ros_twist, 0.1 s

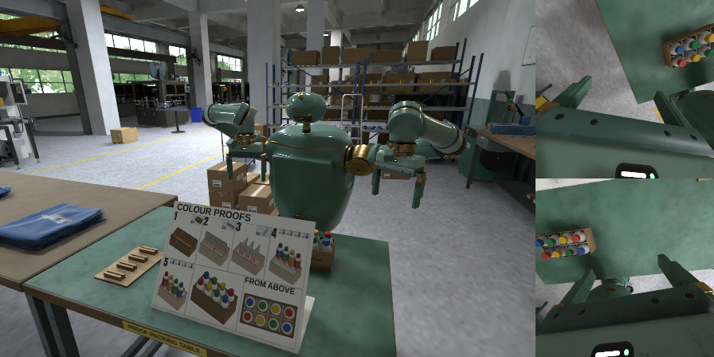R 460 -59 1132, 0 0 -100, 31 -95 0, 110. L 422 416 1140, 0 0 -100, -39 -92 0, 110. Base. Camera 1215 505 1432, -80 -51 -31, -53 85 -1

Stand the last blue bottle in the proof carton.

finished: true
